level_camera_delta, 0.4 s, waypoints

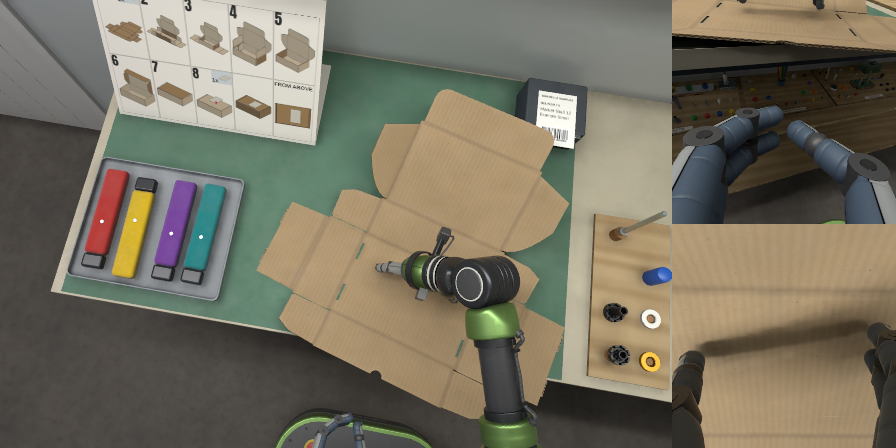R 164 971 146, 3 100 5, 94 -1 -33, 126, tips 0 -76 146, 12 74 147, -12 74 147. L 34 1006 -117, 45 39 80, 87 0 -49, 4, tips 0 11 145, 12 -10 146, -12 -10 147. Base. Camera 1760, 1 97 26, 100 -1 0

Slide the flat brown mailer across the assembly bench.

R505518505499502500500t500501500i500501500m500500500 L499523492506499497500i500500500m500500500 B500500500
